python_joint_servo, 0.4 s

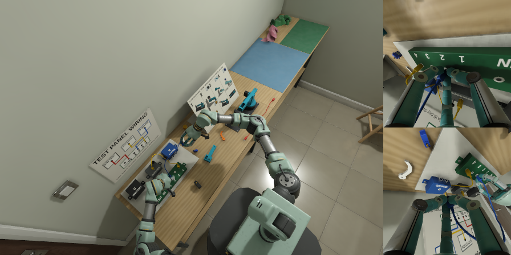R joints 73 43 -65 88 -111 79 103, 617 -166 971, 29 54 -79, -15 84 52, 8, tips 0 -9 146, 7 7 147, -16 6 152. L joints 66 29 -70 91 -129 80 146, 576 46 872, 21 -46 -86, -33 80 -50, 8, tips 0 8 146, 12 -9 150, -11 -6 149. Torso joints 353. Base. Camera 130 167 2069, 41 -34 -85, -76 -65 -10
right.servo_j([1.282, 0.757, -1.140, 1.533, -1.945, 1.380, 1.795])
right.gripper.move(0.008)
right.move_thumb(0.000, -0.009, 0.146)
right.move_index(0.007, 0.007, 0.147)
right.move_middle(-0.016, 0.006, 0.152)
left.servo_j([1.155, 0.511, -1.223, 1.594, -2.250, 1.400, 2.556])
left.gripper.move(0.008)
left.move_thumb(0.000, 0.008, 0.146)
left.move_index(0.012, -0.009, 0.150)
left.move_middle(-0.011, -0.006, 0.149)
torso.move(0.353)
base.move(0.000, 0.000, 0.000)

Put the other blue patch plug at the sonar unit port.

right.servo_j([1.282, 0.758, -1.140, 1.536, -1.946, 1.380, 1.797])
right.gripper.move(0.000)
right.move_thumb(0.000, -0.008, 0.146)
right.move_index(-0.007, 0.005, 0.140)
right.move_middle(-0.001, 0.005, 0.147)
left.servo_j([1.248, 0.454, -1.293, 1.544, -2.268, 1.520, 2.561])
left.gripper.move(0.017)
left.move_thumb(0.000, 0.013, 0.146)
left.move_index(0.016, -0.011, 0.150)
left.move_middle(-0.016, -0.009, 0.149)
